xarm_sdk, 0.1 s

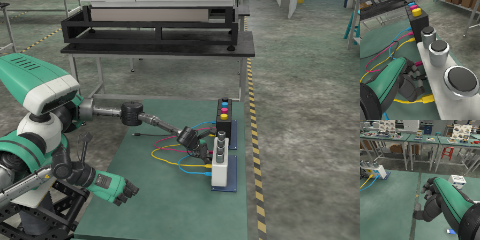R 491 -294 1046, 11 53 -84, 98 -21 0, 19, tips 17 23 106, 17 71 107, 6 44 74, -10 41 66, -22 39 60. L 717 162 857, 39 -1 -92, 8 -100 5, 2, tips 16 -35 106, 19 -57 107, 6 -45 63, -10 -43 56, -22 -42 51. Base. Camera 795 -1118 1754, -13 87 -48, 99 14 -3
right.set_servo_cartesian([490.5, -294.0, 1045.8, -179.9, -32.9, 77.8])
right.set_gripper_position(167)
right.move_thumb(16.8, 23.4, 106.5)
right.move_index(16.9, 70.6, 107.3)
right.move_middle(5.8, 44.0, 74.3)
right.move_ring(-9.8, 40.5, 66.0)
right.move_little(-21.6, 38.9, 60.0)
left.set_servo_cartesian([716.7, 162.4, 856.6, 177.0, -22.7, 6.0])
left.set_gripper_position(14)
left.move_thumb(15.6, -34.6, 105.6)
left.move_index(18.5, -57.1, 107.3)
left.move_middle(6.0, -45.4, 63.0)
left.move_ring(-9.8, -43.4, 56.4)
left.move_little(-22.1, -42.1, 51.2)
base.move(0.0, 0.0, 0.0)

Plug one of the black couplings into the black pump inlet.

right.set_servo_cartesian([491.5, -293.7, 1045.4, -179.8, -32.9, 77.8])
right.move_thumb(17.5, 23.6, 106.0)
right.move_index(17.2, 70.7, 107.5)
right.move_middle(5.7, 44.0, 74.4)
right.move_little(-21.4, 38.9, 60.1)
left.set_servo_cartesian([725.3, 161.1, 857.2, 177.0, -22.7, 7.5])
left.set_gripper_position(0)
left.move_thumb(20.6, -53.0, 94.9)
left.move_index(22.5, -39.1, 96.2)
left.move_middle(6.0, -45.0, 62.4)
left.move_ring(-9.9, -43.4, 56.3)
left.move_little(-21.3, -41.6, 51.2)
base.move(0.1, 0.0, 0.0)
